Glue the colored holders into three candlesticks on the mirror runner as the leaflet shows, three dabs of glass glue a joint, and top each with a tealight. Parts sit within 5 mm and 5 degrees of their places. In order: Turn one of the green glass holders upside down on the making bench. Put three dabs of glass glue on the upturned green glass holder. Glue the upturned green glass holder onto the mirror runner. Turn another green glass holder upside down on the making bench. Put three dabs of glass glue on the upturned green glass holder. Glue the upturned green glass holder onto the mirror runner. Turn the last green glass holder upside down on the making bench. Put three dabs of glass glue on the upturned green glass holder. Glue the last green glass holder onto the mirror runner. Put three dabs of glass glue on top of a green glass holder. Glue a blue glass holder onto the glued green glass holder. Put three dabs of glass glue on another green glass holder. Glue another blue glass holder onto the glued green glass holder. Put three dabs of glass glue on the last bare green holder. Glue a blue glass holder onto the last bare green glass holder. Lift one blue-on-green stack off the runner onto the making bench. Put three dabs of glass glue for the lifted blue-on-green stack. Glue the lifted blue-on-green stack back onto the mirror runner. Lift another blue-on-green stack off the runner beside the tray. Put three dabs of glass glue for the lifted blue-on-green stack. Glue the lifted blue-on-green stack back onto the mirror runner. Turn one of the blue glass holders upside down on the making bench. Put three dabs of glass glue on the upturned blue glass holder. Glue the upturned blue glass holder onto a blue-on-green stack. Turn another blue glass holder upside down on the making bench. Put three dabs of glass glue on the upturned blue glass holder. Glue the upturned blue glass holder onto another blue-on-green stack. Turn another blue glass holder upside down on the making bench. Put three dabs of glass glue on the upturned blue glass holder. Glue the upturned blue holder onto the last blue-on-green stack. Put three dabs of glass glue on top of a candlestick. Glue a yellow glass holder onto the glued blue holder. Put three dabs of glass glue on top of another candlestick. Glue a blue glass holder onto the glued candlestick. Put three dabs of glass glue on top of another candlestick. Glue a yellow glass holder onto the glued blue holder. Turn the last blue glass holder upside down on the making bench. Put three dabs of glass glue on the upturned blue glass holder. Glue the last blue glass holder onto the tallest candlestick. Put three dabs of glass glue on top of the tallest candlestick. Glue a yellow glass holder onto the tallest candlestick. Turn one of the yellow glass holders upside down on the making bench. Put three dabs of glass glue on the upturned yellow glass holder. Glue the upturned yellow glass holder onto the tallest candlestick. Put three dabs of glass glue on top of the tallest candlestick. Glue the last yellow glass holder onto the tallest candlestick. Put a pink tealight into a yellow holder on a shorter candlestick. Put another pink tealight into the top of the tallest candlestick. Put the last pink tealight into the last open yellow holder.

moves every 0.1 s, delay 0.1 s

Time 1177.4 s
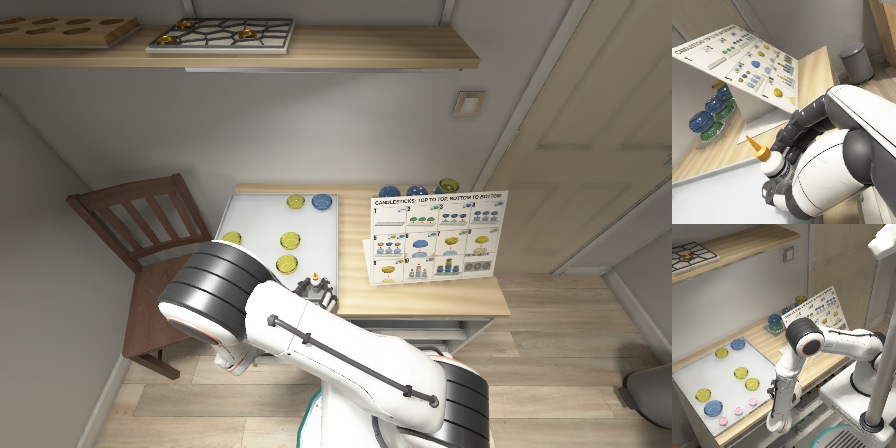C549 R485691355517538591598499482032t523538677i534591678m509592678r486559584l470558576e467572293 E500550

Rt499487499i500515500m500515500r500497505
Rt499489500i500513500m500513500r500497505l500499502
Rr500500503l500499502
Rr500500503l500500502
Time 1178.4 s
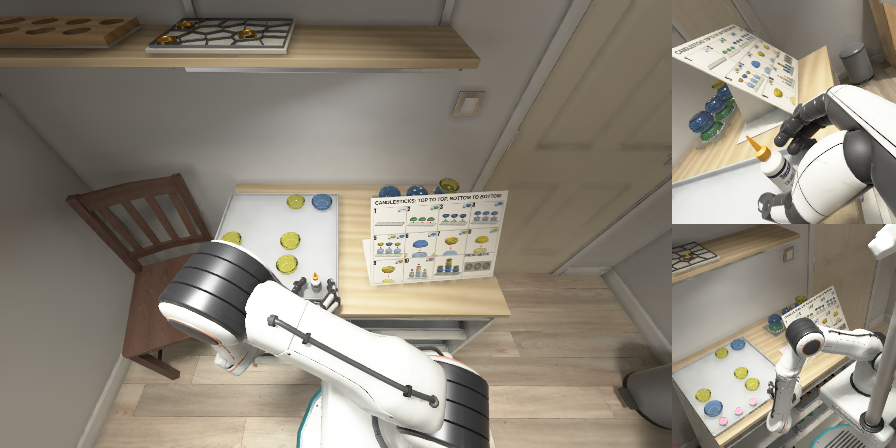C549 R485691355517538591598499482065t521523677i534609678m509610678r486557594l469556582e467572293 E500550

hold
R500497497t500496500i500504500m500504500l501499501
R499494493t500491500i500510500m500510500
R498490487t500486500i500515500m500514500
R498486482t500488500i500512500m500512500
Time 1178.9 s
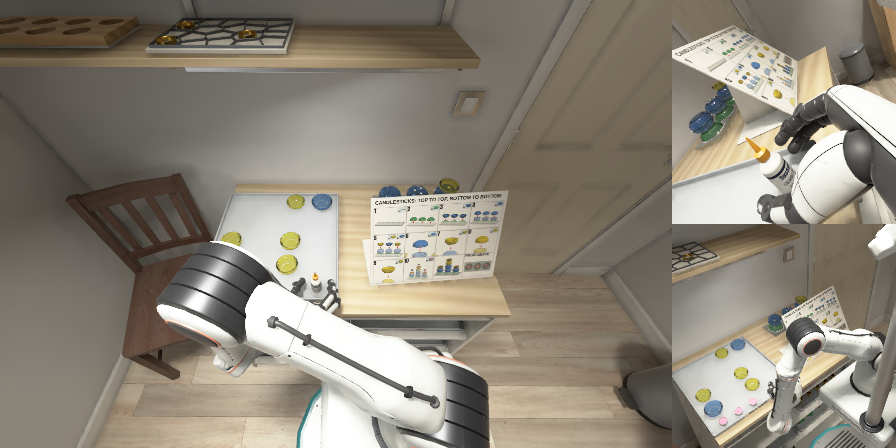C549 R485690354517538591598499482073t521519677i534614678m509614678r486557594l470556585e467571291 E500550

R498484479501501501500
R497484480502502503500m500502500
R496487484503504505500
R496490490504507506500
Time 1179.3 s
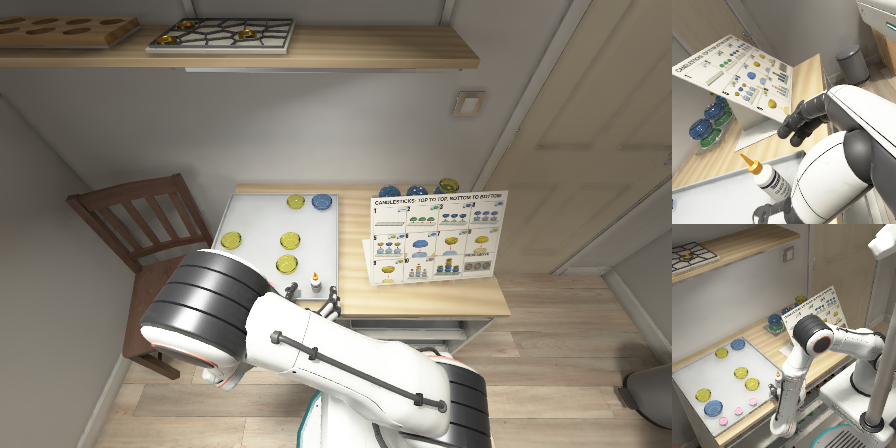C549 R483684345517537591598501481097t521508677i534625678m509626678r486557594l470555585e469565285 E500550

R495493495506509509500
R496495498507511511500
R496496500507511511500
R495496500507511512500
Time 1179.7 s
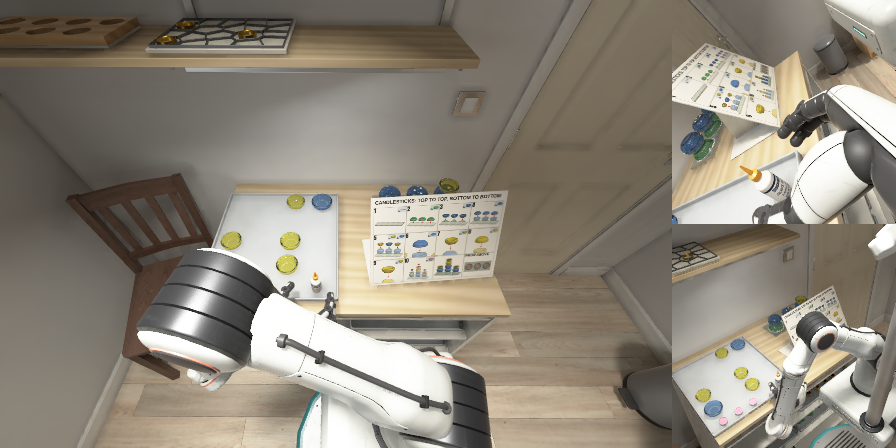C549 R481680342524533591594515470097t521507677i534626678m509626678r486557594l470555585e471563284 E500550

R494496499507512512500
R494496499507512511500
R494496500507511511500
R494496499508511511500
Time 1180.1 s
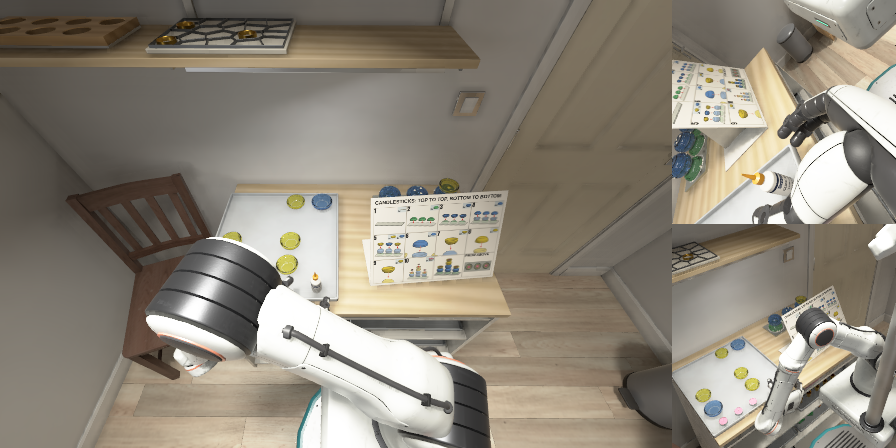C549 R479679342535527589583535456097t521507677i534626678m509626678r486557594l470555585e472562286 E500550

R493495499508512511500
R492495499507512510500
R493495499507511510500
R493495500508511510500
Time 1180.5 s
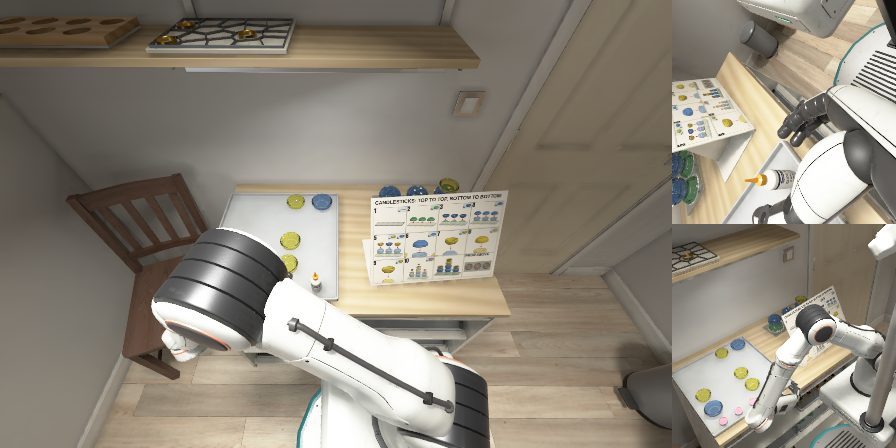C549 R476677341547523585567553448097t521507677i534626678m509626678r486557594l470555585e474560288 E500550

R492495501508512510500
R490495501508512510500
R490494501508511510500
R491494500508512510500
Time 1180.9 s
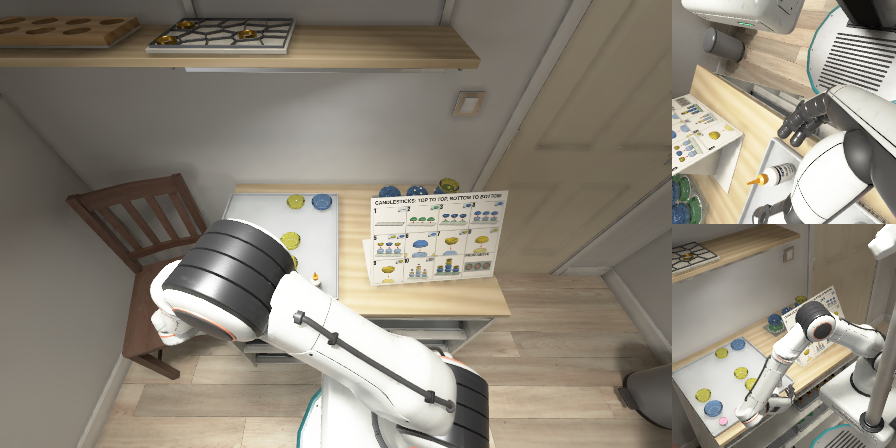C549 R473674341559521578548569445097t521507677i534626678m509626678r486557594l470555585e475559290 E500550

R491494501508512510500
R490494501509512509500
R489493501509512509500
R488493502509512509500
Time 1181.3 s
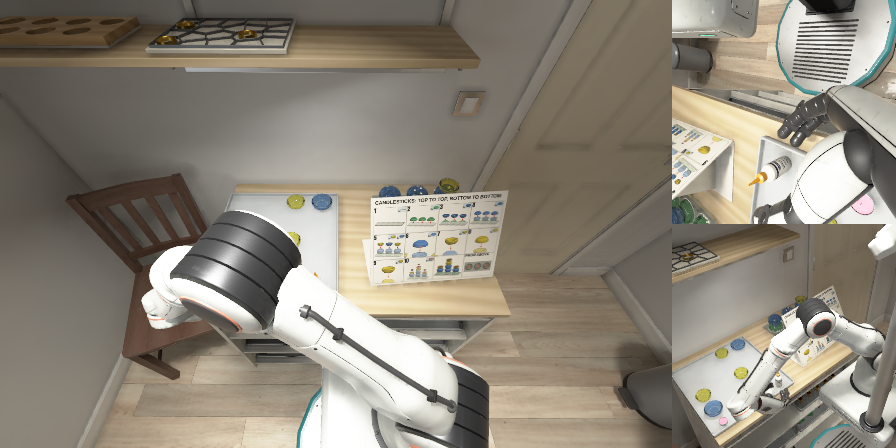C549 R469672341569521569527581448097t521507677i534626678m509626678r486557594l470555585e477558292 E500550

R489493502509511508500
R488493503510511508500
R488493503511512508500
R488493503510512508500
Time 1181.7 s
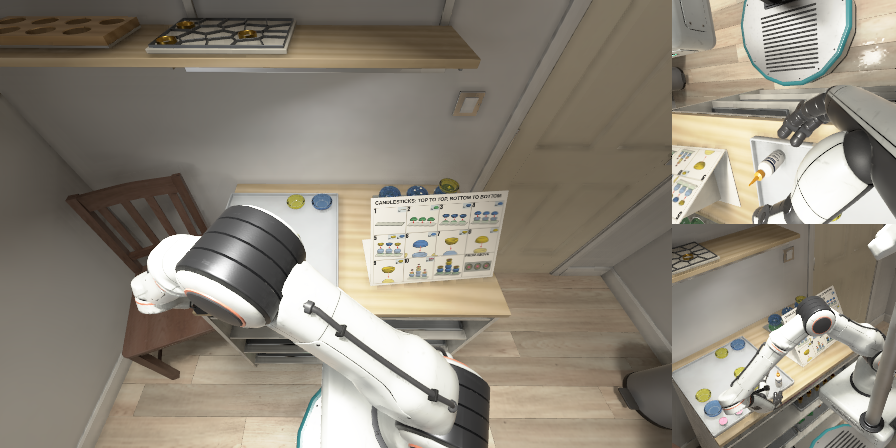C549 R463669341579521558507590458097t521507677i534626678m509626678r486557594l470555585e478557293 E500550

R488493504510511507500
R489493505511511507500
R489495505512511507500
R488495506512511507500
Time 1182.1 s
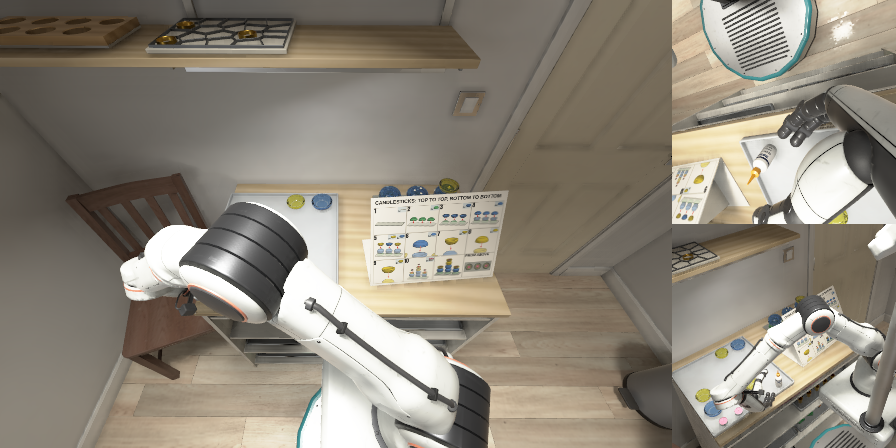C549 R458666342586521547491596473097t521507677i534626678m509626678r486557594l470555585e479557294 E500550

R488496507512510506500
R489495508512510506500
R489495507512510506500
R489495507513510506500
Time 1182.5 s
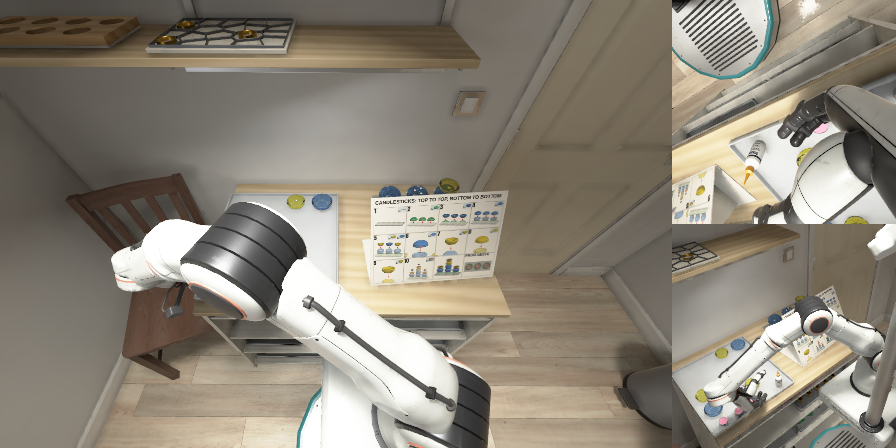C549 R453665345591522536479597494097t521507677i534626678m509626678r486557594l470555585e478558295 E500550

R490497507513510506500
R490498507513509506500
R491499506512508505500
R493498505510506504500
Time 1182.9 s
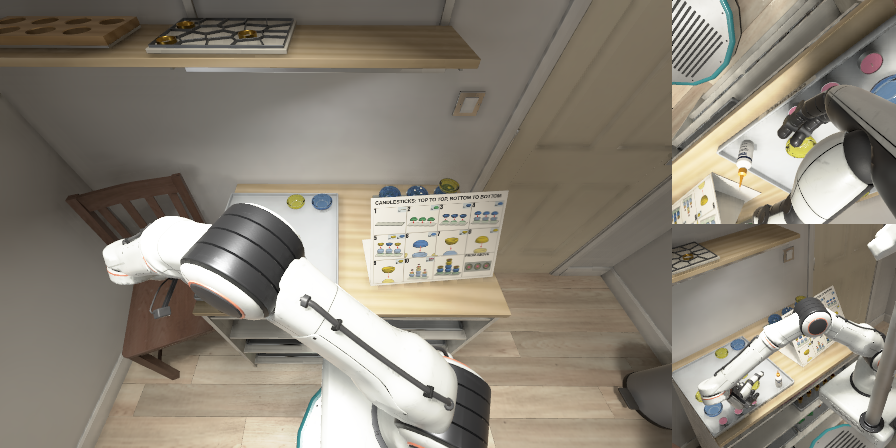C549 R448663348594525525471594517097t521507677i534626678m509626678r486557594l470555585e477560295 E500550

R496498504507504503500
R497498502504502502500
hold
R501500500500500500500
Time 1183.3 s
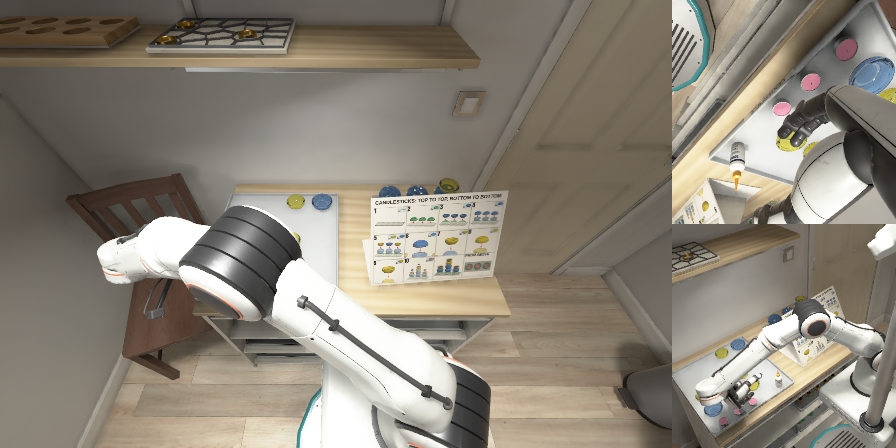C549 R445663349594526521468590530097t521507677i534626678m509626678r486557594l470555585e477561296 E500550

hold
hold
R500499500502501501500
R498500501504502502500
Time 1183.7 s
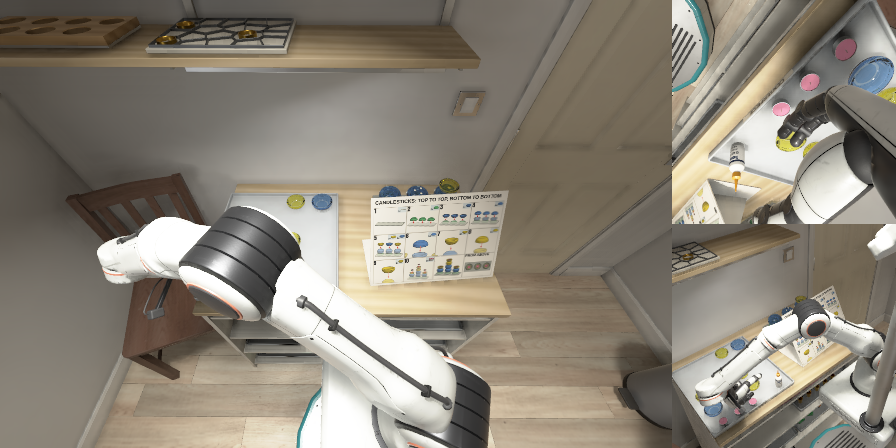C549 R445663350594526521468590530097t521507677i534626678m509626678r486557594l470555585e476561296 E500550

R496500503506504503500
R493501505509506504500
R491501507511508505500
R490501507512509506500
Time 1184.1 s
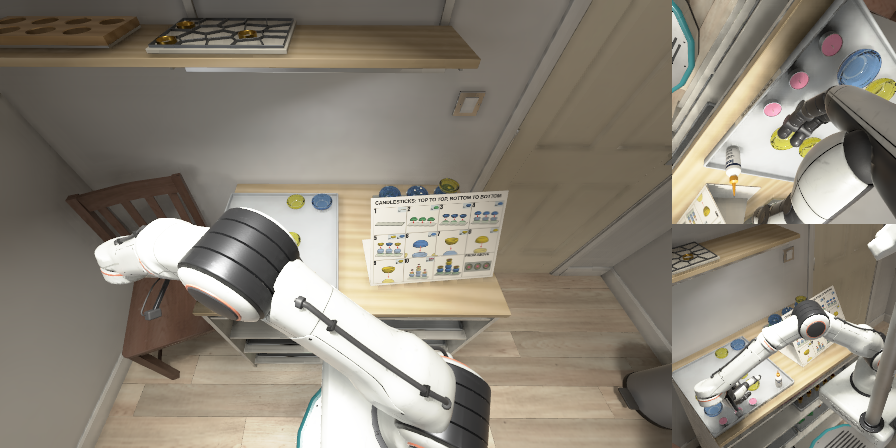C549 R443664351594529517467585540097t521507677i534626678m509626678r486557594l470555585e476562296 E500550

R491500508513509506500
R491501507513509507500
R491502507513509507500
R490501507513509507500
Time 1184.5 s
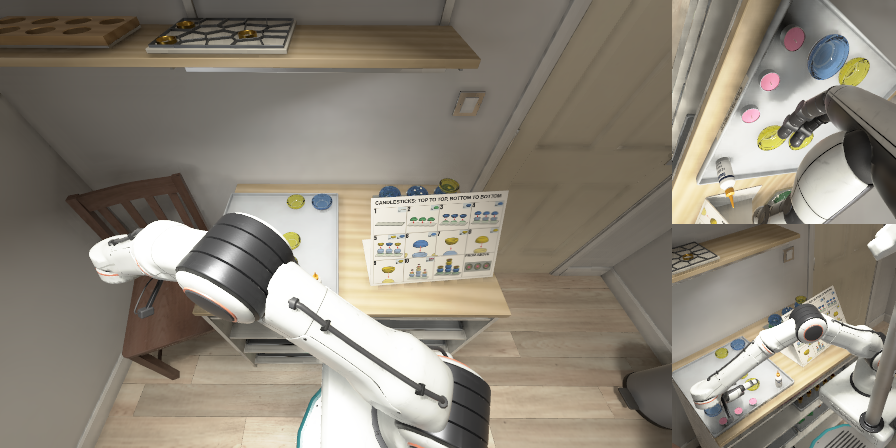C549 R439665354593535509467573560097t521507677i534626678m509626678r486557594l470555585e474564296 E500550

R491501507512509508500
R491503507512509508500
R491503507512509508500
R491503506511509508500
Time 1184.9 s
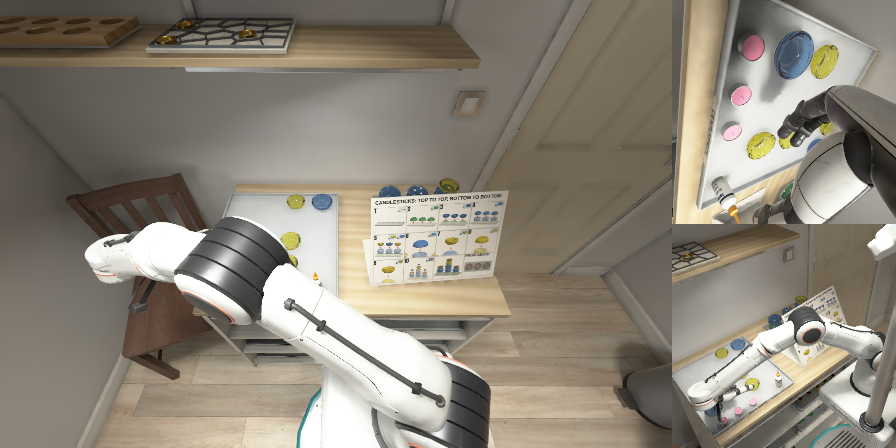C549 R434666357589545503470556577097t521507677i534626678m509626678r486557594l470555585e472567297 E500550

R491502507511509509500
R492502507510509509500
R492502506510510510500
R491502506510510510500
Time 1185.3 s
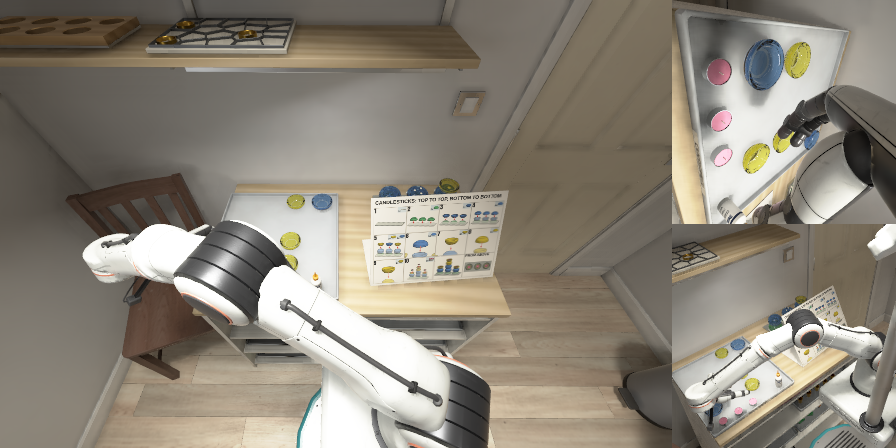C549 R429669360583556499476538589097t521507677i534626678m509626678r486557594l470555585e471568297 E500550

R491502505509510510500
R492502505509510510500
R492502506509511510500
R492502506508511510500
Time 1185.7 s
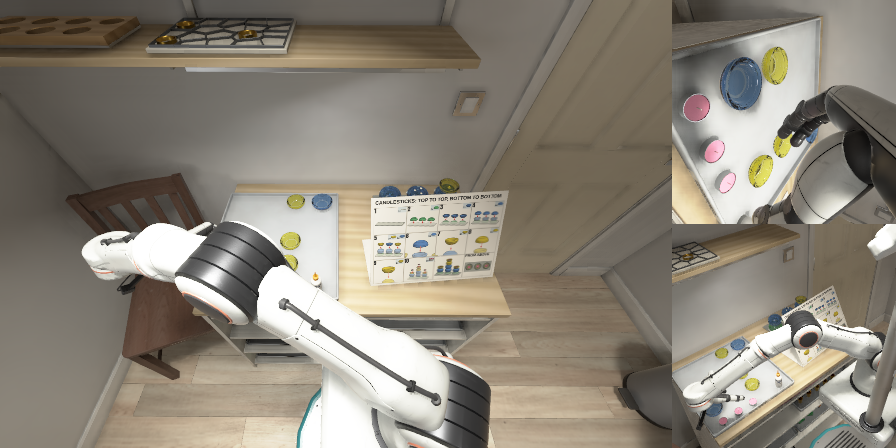C549 R424671362573568495486522597097t521507677i534626678m509626678r486557594l470555585e471570298 E500550

R492501507508511510500
R493501506508511510500
R493501506507512511500
R493501506507512511500
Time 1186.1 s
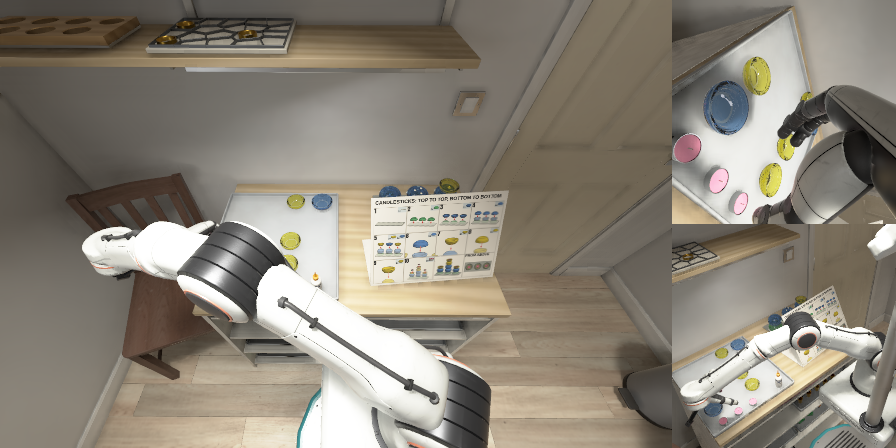C549 R420672365561579492501509600097t521507677i534626678m509626678r486557594l470555585e470571299 E500550

R493501507507512510500
R493501506507512510500
R493500506506511511500
R494499507506512511500
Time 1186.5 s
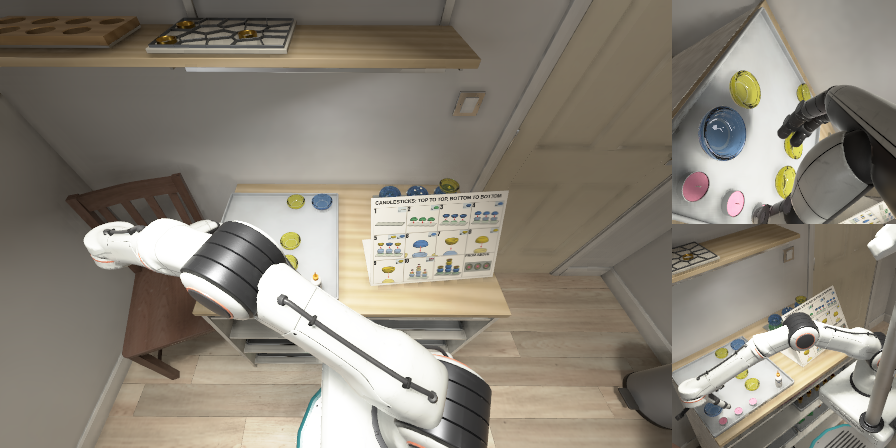C549 R415674368546588491519500598097t521507677i534626678m509626678r486557594l470555585e470572300 E500550

R494499507506513511500
R494499506506512510500
R494499505506512510500
R495499506505513510500
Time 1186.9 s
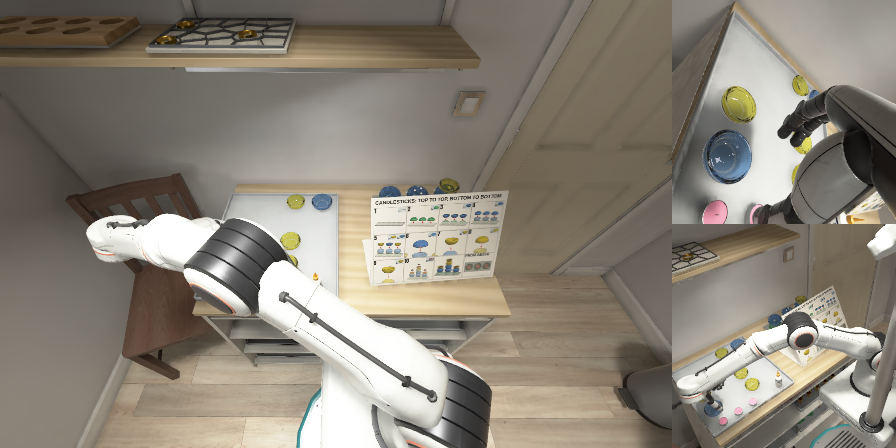C549 R411674371529595493537496593097t521507677i534626678m509626678r486557594l470555585e471573301 E500550

R496498507505513510500
R496498507505513510500
R496498506505512510500
R496500505504511509500
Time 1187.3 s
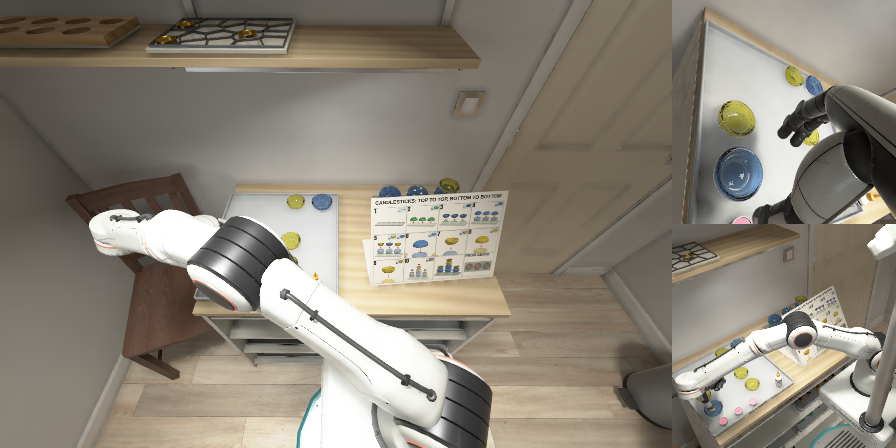C549 R408674374513599496556496583097t521507677i534626678m509626678r486557594l470555585e471573303 E500550

R497504504503509508500
R498509503503507505500
R500515501502504503500
R500518500
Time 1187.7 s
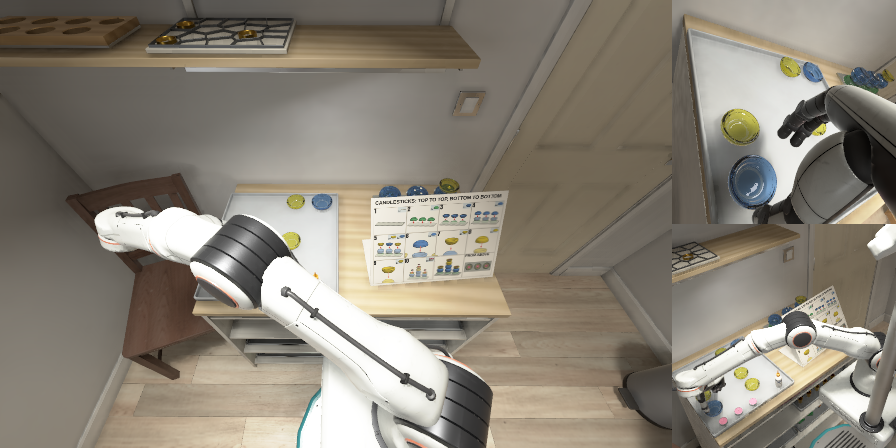C549 R405677377502600500567499574097t521507677i534626678m509626678r486557594l470555585e471574304 E500550

R501517500
R501514499
R501509499
R501505499
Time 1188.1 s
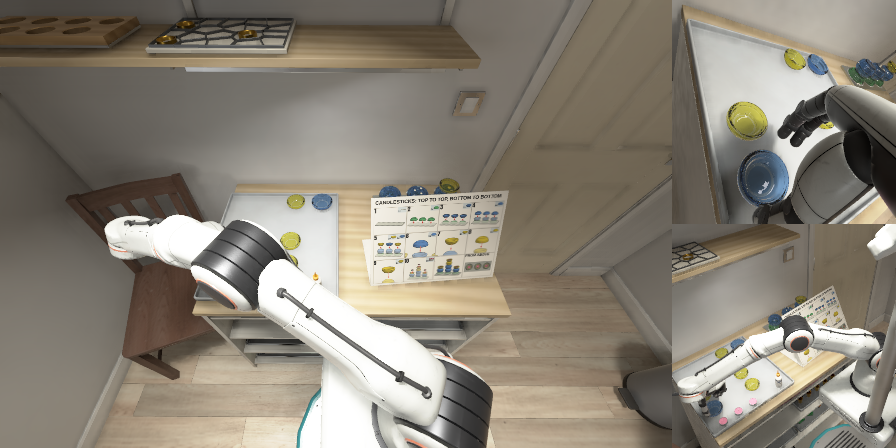C549 R405684377501600501568499573097t521507677i534626678m509626678r486557594l470555585e469578305 E500550

R501502500
hold
hold
hold
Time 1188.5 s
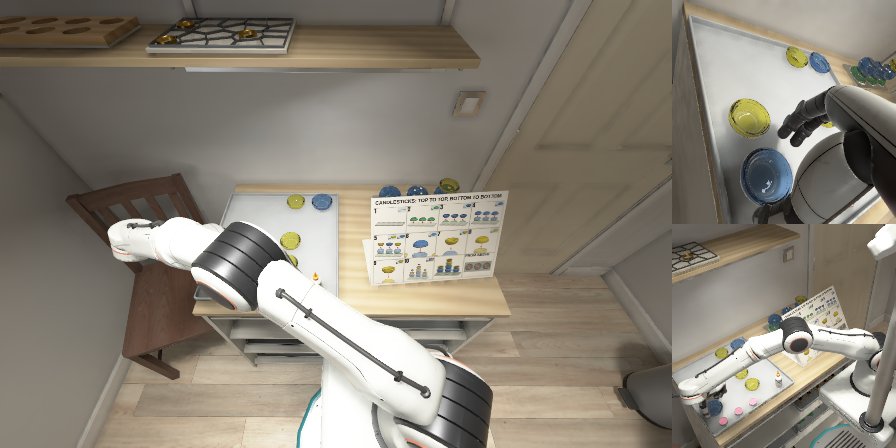C549 R405686377500600501568499573097t521507677i534626678m509626678r486557594l470555585e469579305 E500550

hold
hold
R502498498
hold
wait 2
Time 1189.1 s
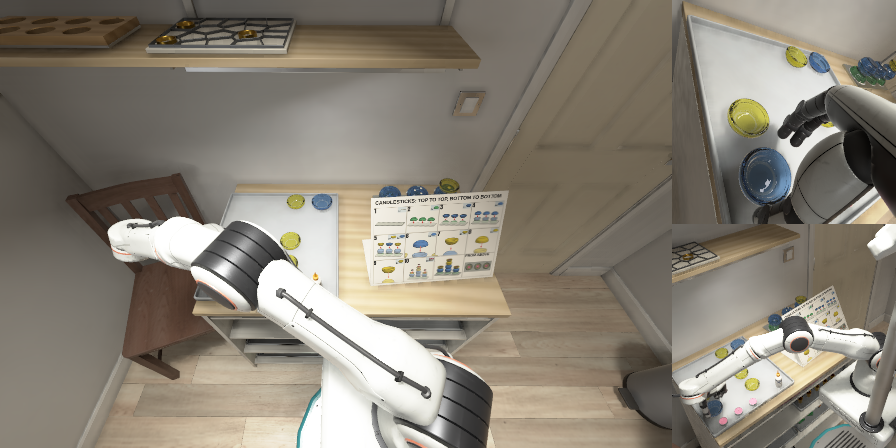C549 R405686377500600501568499573097t521507677i534626678m509626678r486557594l470555585e469578305 E500550

R501502500
R501506500
R502509500
R502511500499500500500
R502511500
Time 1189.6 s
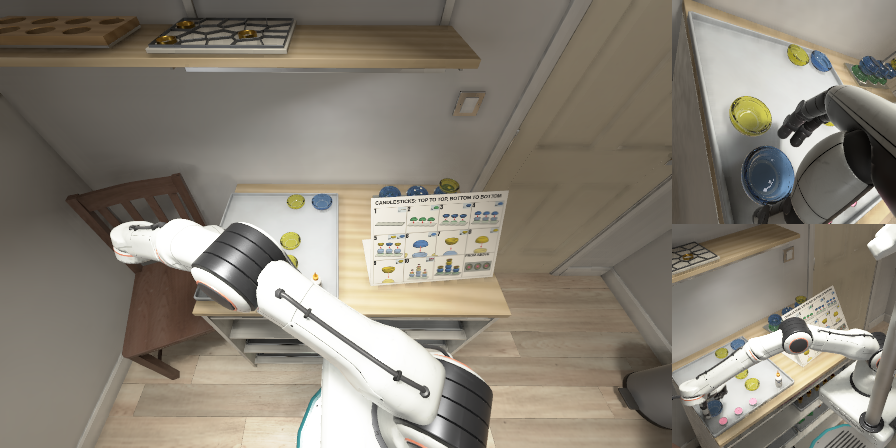C549 R405689377501600501568499573097t521507677i534626678m509626678r486557594l470555585e469580305 E500550

R502510499
R501509499
R501507499
R501504499
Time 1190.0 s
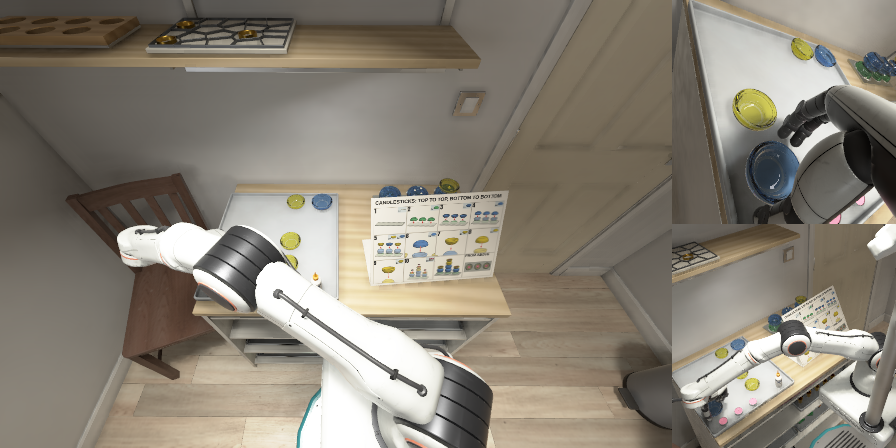C549 R406694377501600500568499573097t521507677i534626678m509626678r486557594l470555585e468582306 E500550

R501502499
hold
hold
hold
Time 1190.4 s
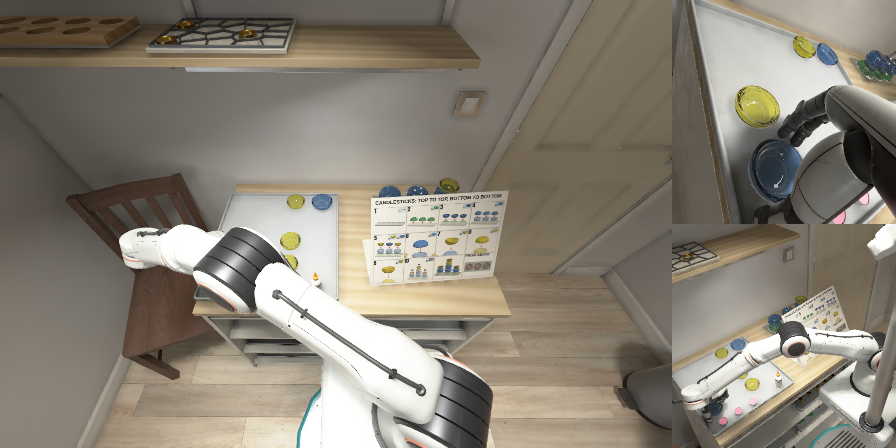C549 R406695377501600500568500573097t521507677i534626678m509626678r486557594l470555585e467583306 E500550

Rt500504500i500495500m500495500
hold
Ri500495500m500495500
Rt500503500i500495500m500495500
Rt500503500i500495500m500495500
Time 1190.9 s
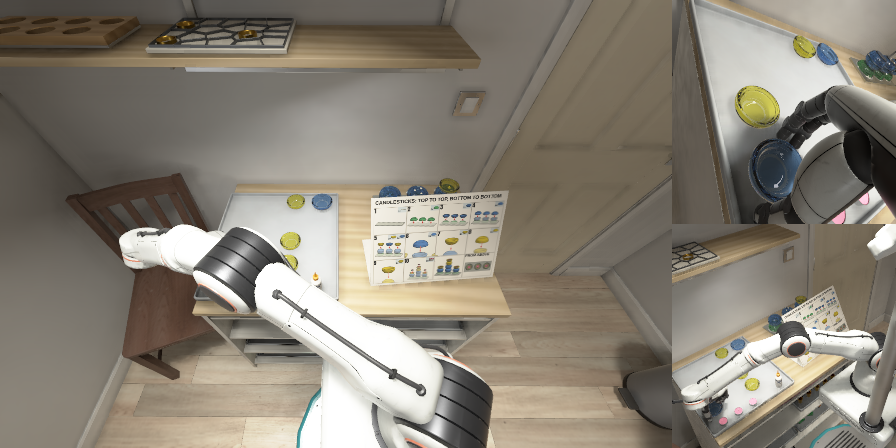C549 R406695377501600500568500573088t521511677i534620678m509620678r486557594l470555585e467583306 E500550

Rt500503500i500495500m500495500
Rt500503500i500501500m500495500
Rt500501500i500499500m500499500
Rt500506500i499497500m500498500r500500498l500500498
Rt500511499i499494499m500496499r500500496l501500496
Rt500512499i499494499m500495499r500500496
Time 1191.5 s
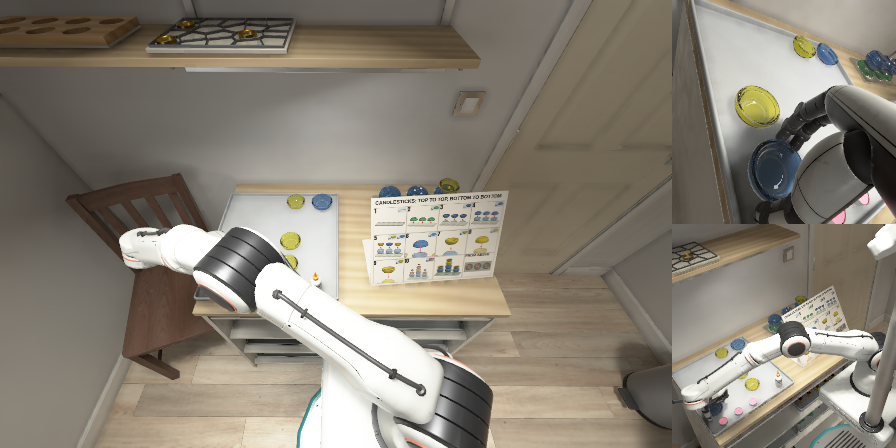C549 R406695377501600500568500573082t522513677i534616678m509616678r486557593l470555584e467583306 E500550

Rt500513499i500493500m500493499r500500496l501501496
Ri500492500m500492499r500500496l501501496
Rr500500496
Rr500501496l500501497
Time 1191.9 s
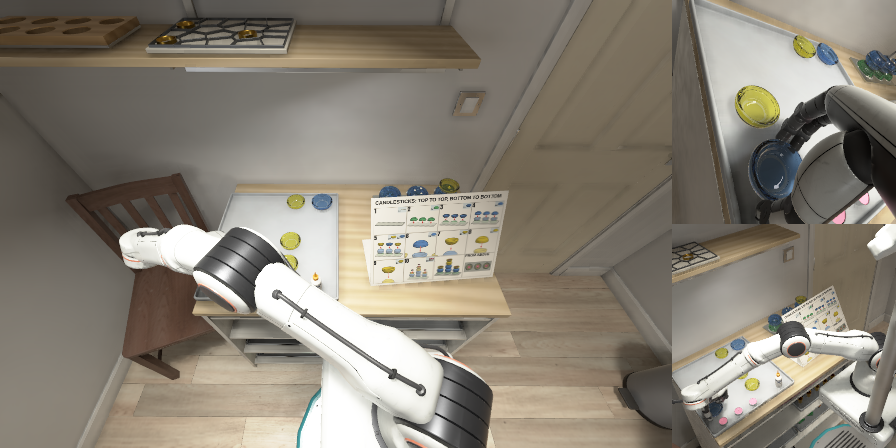C549 R406695377501600500568499573079t521515677i534615678m509615678r486557588l470556579e467583306 E500550

Rt501513499m500493499r500501496l500501497
hold
R501498499r499501497l500501497
R501497499
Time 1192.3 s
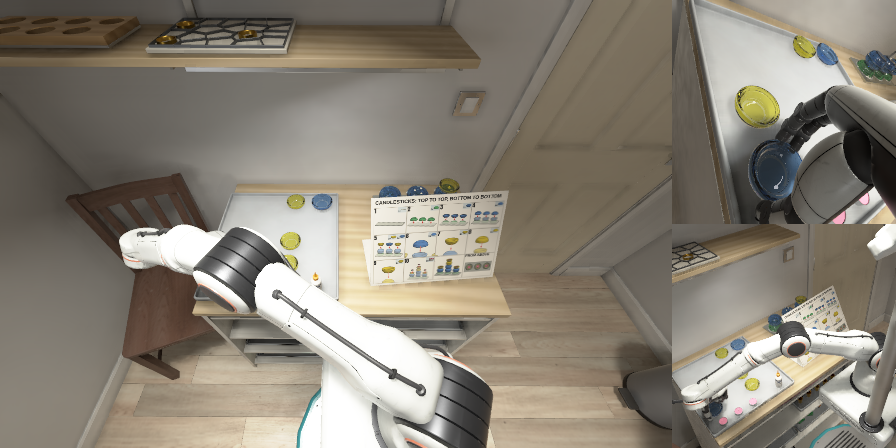C549 R406695377501600500568499573079t521514676i534615678m509615678r487557583l470558575e467583306 E500550

R501494499
R501489499r500502499l500501499
R502484499
R502479499
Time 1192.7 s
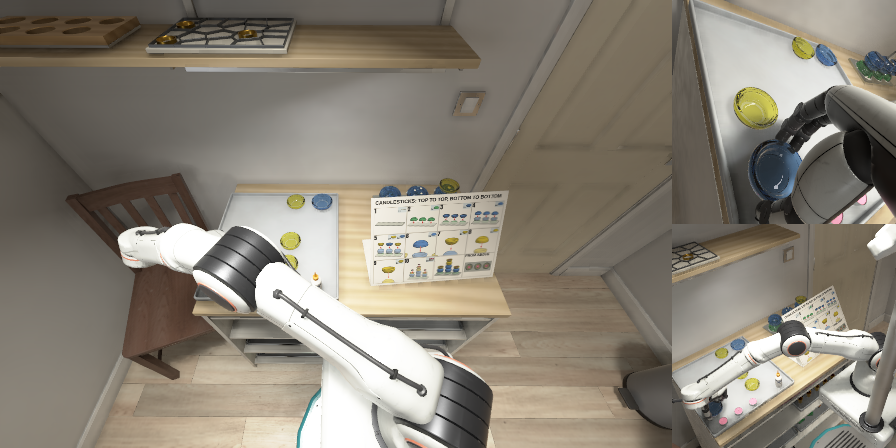C549 R406693377501600500568500573079t521514676i534615678m509615678r486558581l469559573e468582306 E500550

R505478502r499502499
R510480506
R519484513
R527486520
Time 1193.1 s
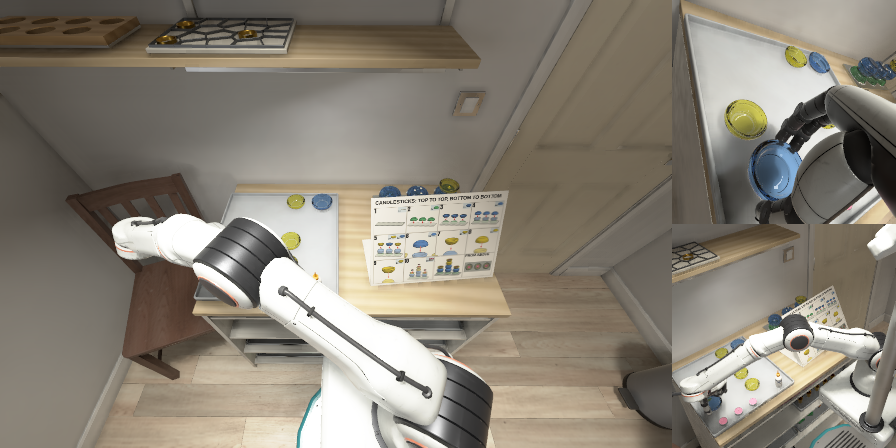C549 R408685378500600500568500573079t521514676i534615678m509615678r486561580l469559573e471576306 E500550

R533488525
R535489526
R536489527
R536489528
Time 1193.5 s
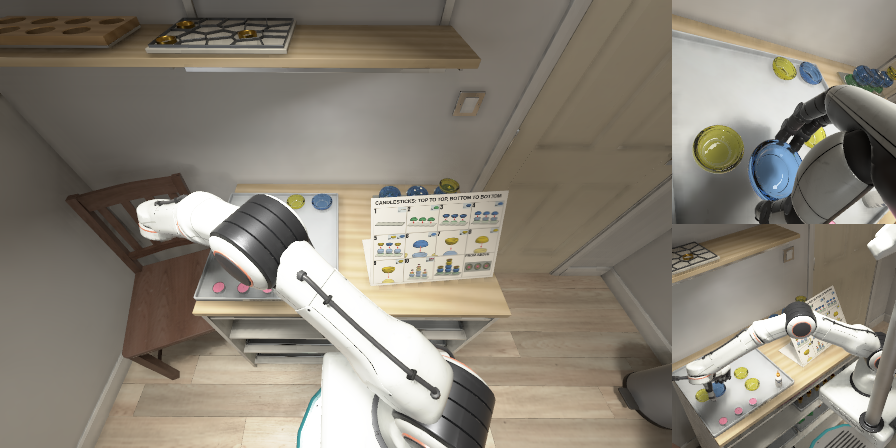C549 R420680388500600500568500573079t521514676i534614678m509615678r485561580l469559572e478569309 E500550

R538489528501499500500
R538490526
R539490524
R539490523
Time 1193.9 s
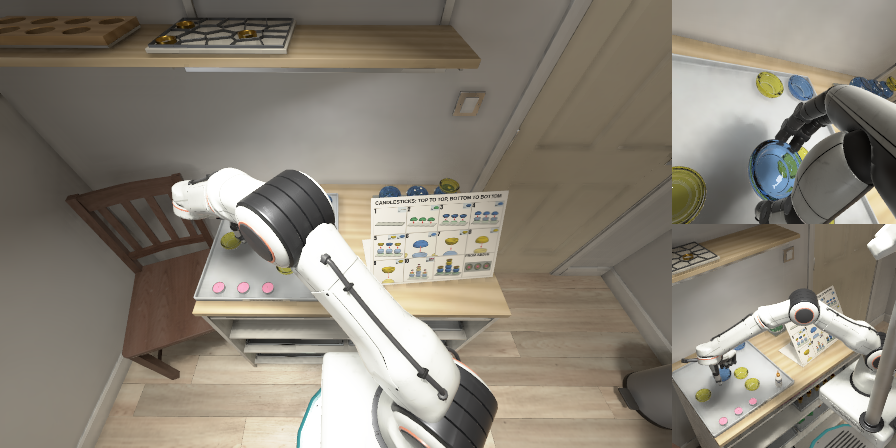C549 R436676401500600500567500574079t521514676i534614678m509615678r485561580l469559572e487562314 E500550

R540490522
R541491521
R541493519500500499500
R542494519
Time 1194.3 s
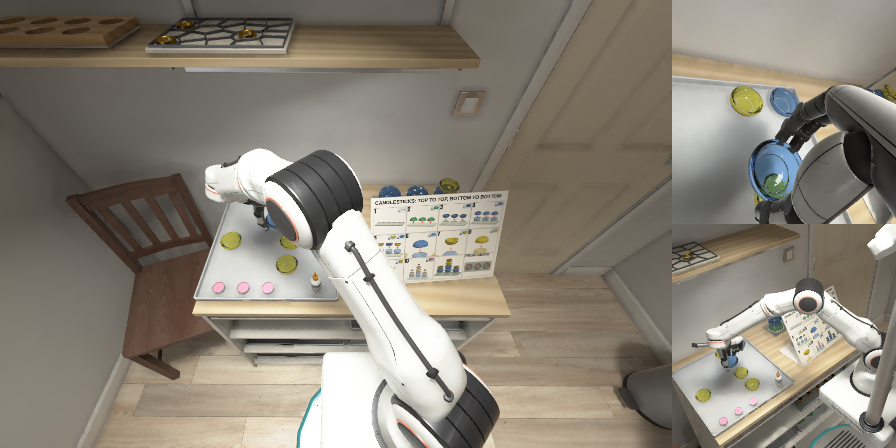C549 R453673411500600500567500574079t521514676i534614678m509615678r485561580l469559572e495557317 E500550

R542493519
R540492519501500500500
R541491521
R540492521
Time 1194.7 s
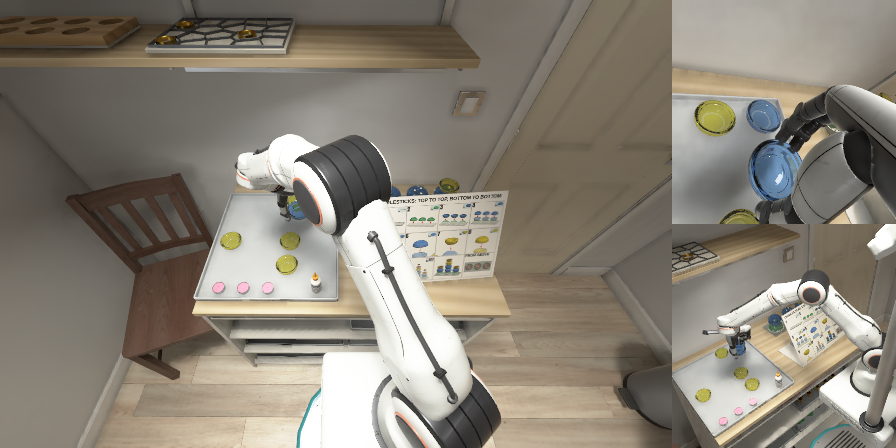C549 R471671420500600500567500574079t521514676i534614678m509615678r485561580l469559572e504553319 E500550

R539493520501499499500
R541492520
R541492518t502514500
R543493516
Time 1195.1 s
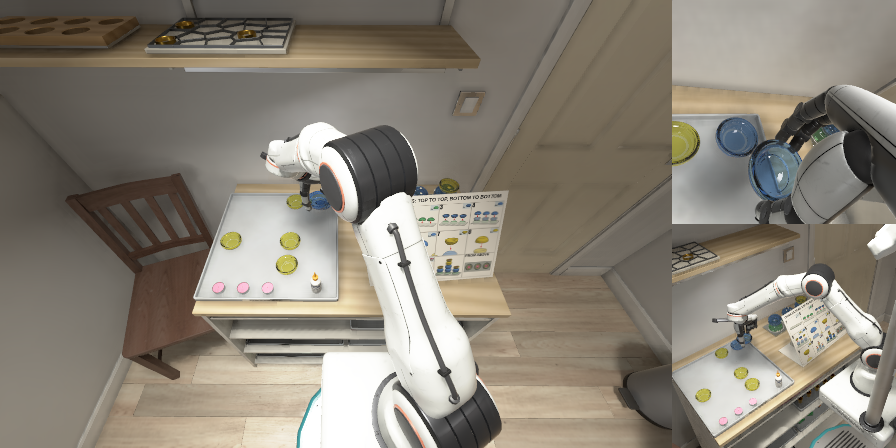C549 R488668429501600500566500575079t521514676i534614678m509615678r485561580l469559572e512552322 E500550

R543494513
R543493512
R544493512
R544493512
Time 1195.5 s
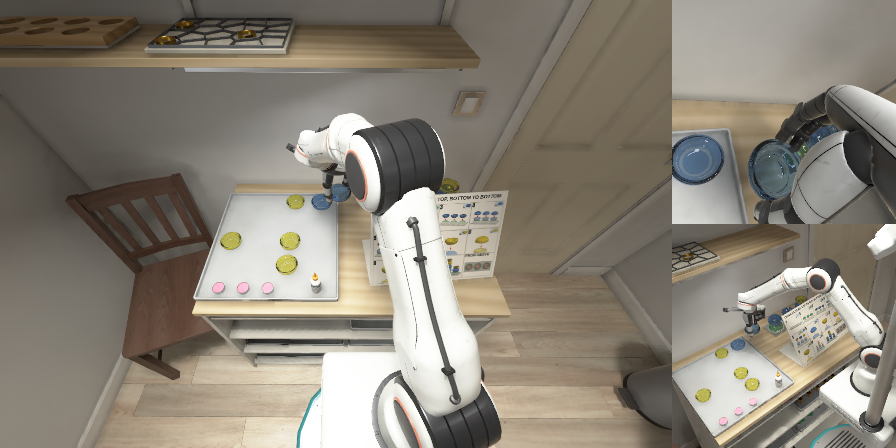C549 R507666436500600500566500575079t522514677i534615678m509615678r485561580l469559572e519550323 E500550

R545494512500499500500
R545493511
R546494510
R546496509
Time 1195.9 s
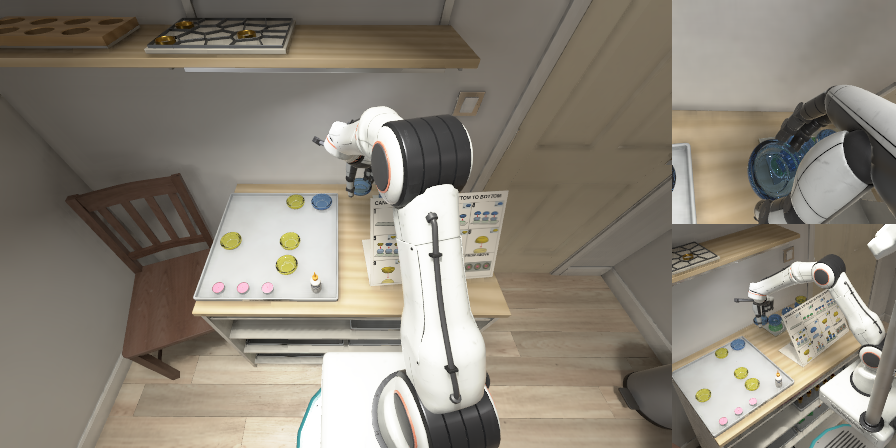C549 R526664441500600499565500576079t523514677i534615678m509615678r485561580l469559572e527549325 E500550

R546499508
R546500508t500514499
R546499507
R545498506
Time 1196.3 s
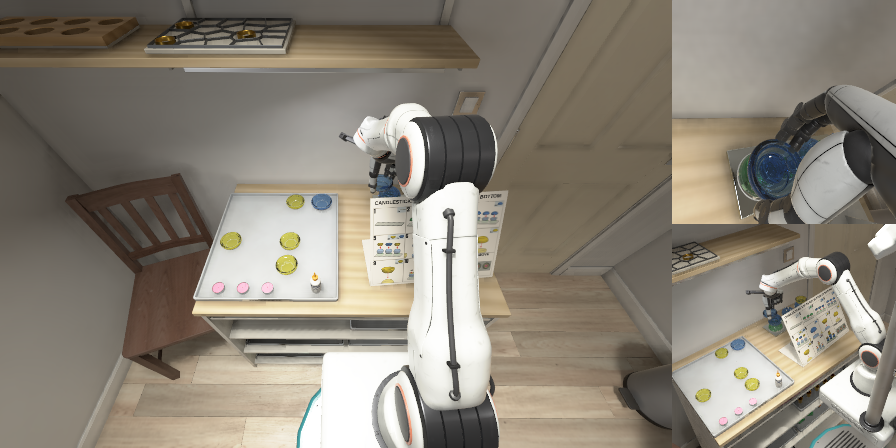C549 R546664445500600499565501576079t522514677i534615678m509615678r485561580l469559572e535550327 E500550

R545498505
R545500504501499499500
R545502504
R542503504501500500500
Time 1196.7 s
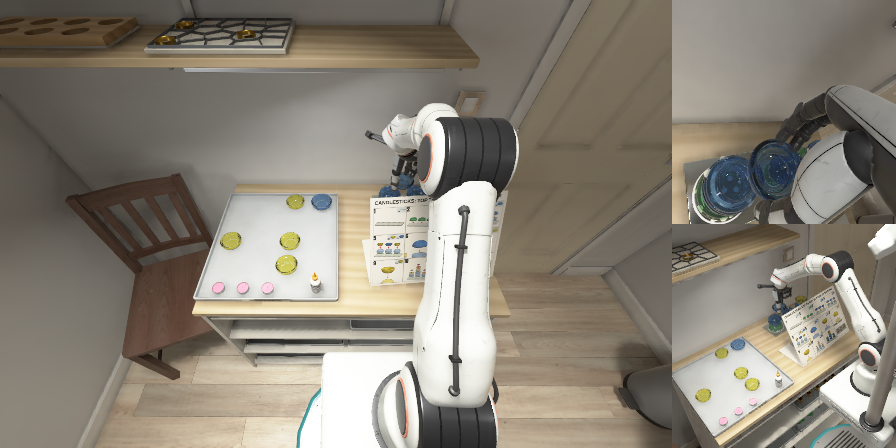C549 R566664448501600499564500577079t522514677i534615678m509615678r485561580l469559572e543552328 E500550

R535504503
R525507501
R514508500
R505509499
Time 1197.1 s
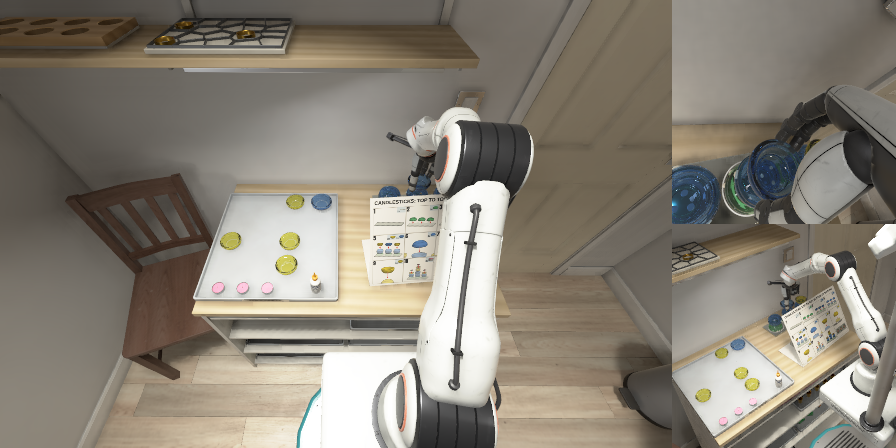C549 R581667450500600500564500577079t522514677i534615678m509615678r485561580l469559572e549555331 E500550

R500508499
R499505499
R500501499
hold
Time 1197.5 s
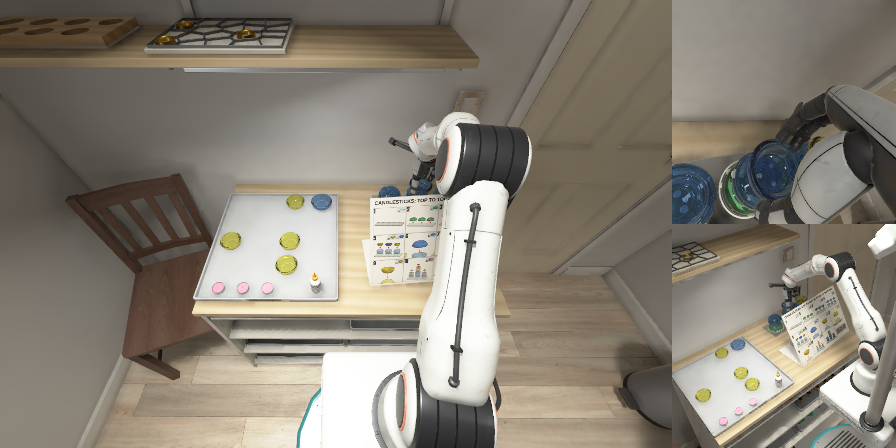C549 R583671450500600500564500576079t522514677i534615678m509615678r485561580l469559572e550556332 E500550

hold
Rt499514499
hold
hold
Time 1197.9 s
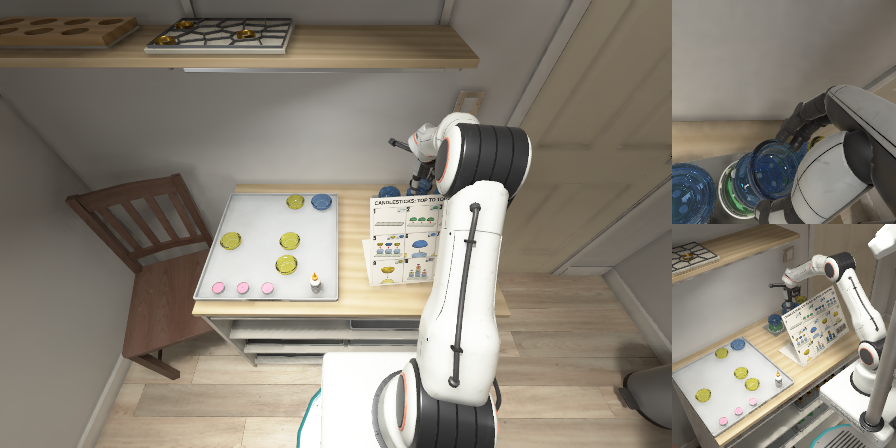C549 R583671450501600500564500577079t522514677i534614678m509615678r485561580l469559572e550556332 E500550

hold
R499499499
R498499499
hold
R500498499
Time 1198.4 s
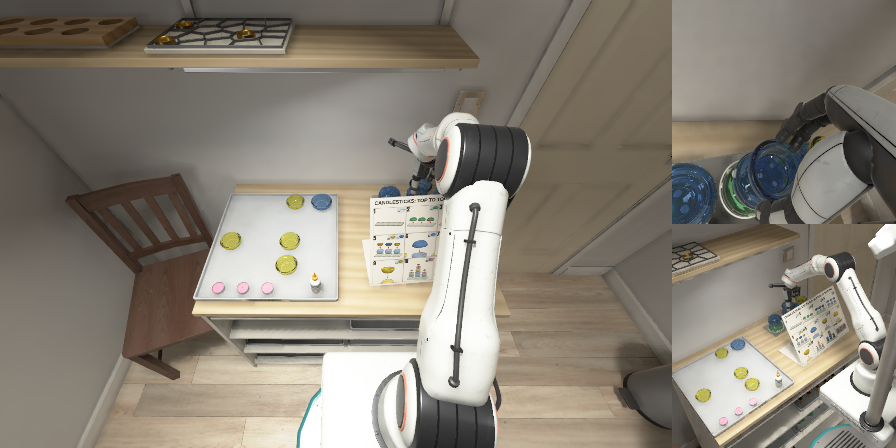C549 R582671450501600500564500577079t521514677i534614678m509615678r485561580l469559572e550556332 E500550

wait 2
R500500499
R500501499
R501502499
R501501499t501513499
